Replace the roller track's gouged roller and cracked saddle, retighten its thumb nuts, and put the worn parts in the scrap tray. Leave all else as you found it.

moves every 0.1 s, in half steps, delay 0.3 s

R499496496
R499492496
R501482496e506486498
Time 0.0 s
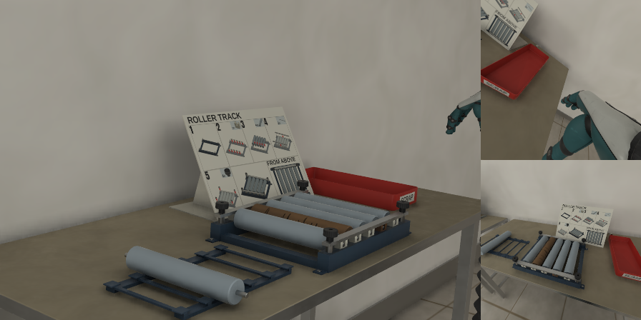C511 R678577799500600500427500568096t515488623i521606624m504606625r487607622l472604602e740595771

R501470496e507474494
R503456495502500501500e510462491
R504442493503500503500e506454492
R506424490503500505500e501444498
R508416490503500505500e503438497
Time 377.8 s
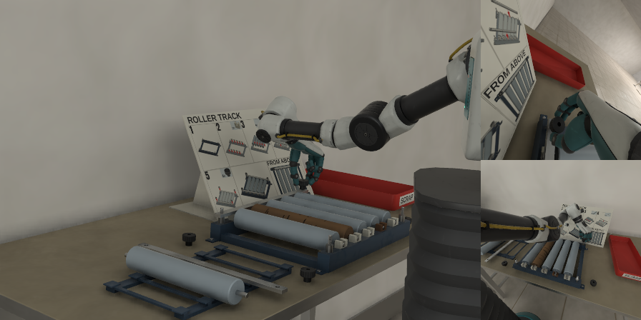C511 R550608744500600500584500554028t515522625i524564626m507566626r490540566l478539560e582557669

Rt504541482i497479492m499480491r500500497l501500497
Ri496479492r500500497l501500497
hold
Rt504536486i495482493m500482492r500500497l500500498
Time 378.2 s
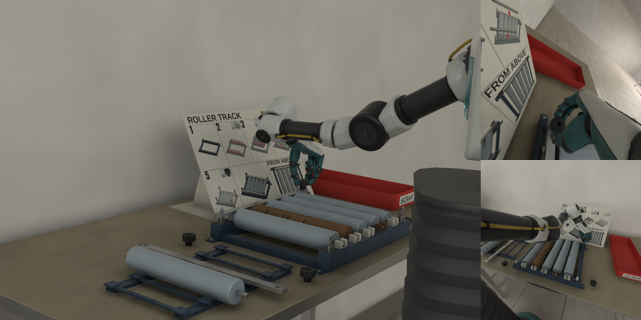C511 R550609744500600500584500553023t515525624i525563625m507564625r490540563l479539557e582557669

R503494495t504529490i497485494m500486494l500500498
Rr500501497l500500498
Rl500501498
Rr500501498
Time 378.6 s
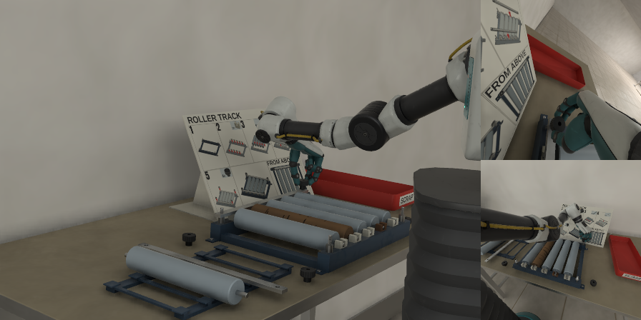C511 R550609744500600500584500554023t514526624i524563625m506564625r490540560l479539554e582557669

hold
R503494495500494500500
R503494495500486500500m500485494r499501499l500501499
R503494495500474500500t504532488i496483494m500484493
R501494496500466500500t503530489m500485493r500501499
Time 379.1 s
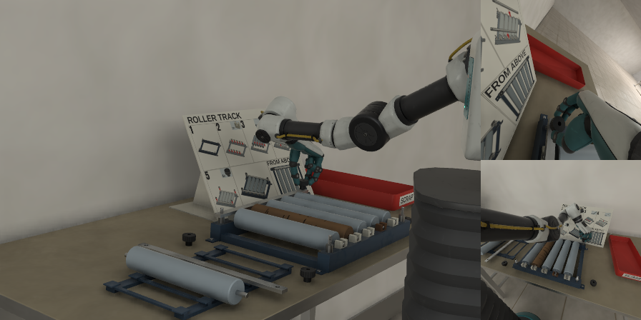C511 R550609744500600500584500554023t515526624i525563625m505564625r490541557l479540552e582557669

R501494496500460500500t503534487i496481493m500483492r500502499l500501499
R501494496500456500500t503538484i496479492m500481491
R503494495501456502500t504540482i496478491m499480490
R501494496501456502500
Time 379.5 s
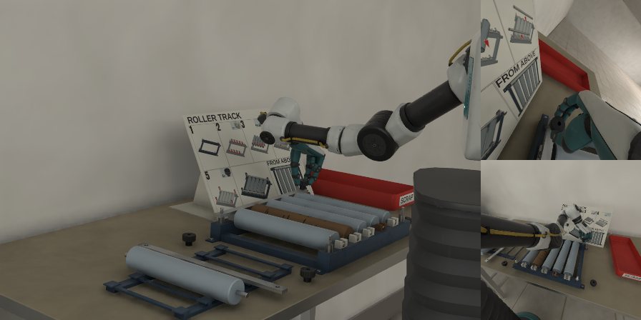C511 R550608744501600500574500567023t516526624i524564625m506564625r490542556l478541551e588562669

R503494495500456500500
R503494495500456500500t502539483i497477491
R503494497500456500500
R503494497500456500500
